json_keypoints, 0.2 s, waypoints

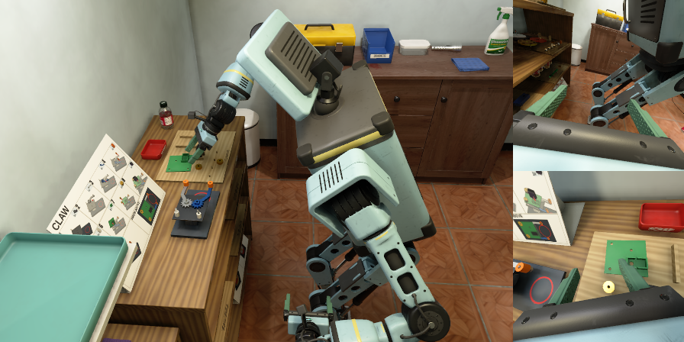R 575 -209 940, 65 22 -73, 31 -95 -2, 71. L 166 287 753, -8 -96 -27, -100 8 1, 110. Base. Camera 260 990 1839, 5 -77 -63, -100 -2 -4
{"right": {"points": [497.3, -235.7, 1028.0, 561.0, -166.2, 941.0, 588.7, -252.4, 939.5]}, "left": {"points": [176.1, 402.4, 785.1, 101.2, 292.7, 753.5, 230.7, 281.8, 751.8]}, "base": [0.0, 0.0, 0.000]}

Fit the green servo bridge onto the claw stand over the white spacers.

{"right": {"points": [505.6, -268.3, 1019.4, 579.3, -210.2, 930.6, 591.5, -304.9, 930.2]}, "left": {"points": [175.8, 402.2, 785.0, 100.9, 292.6, 753.4, 230.5, 281.6, 751.7]}}
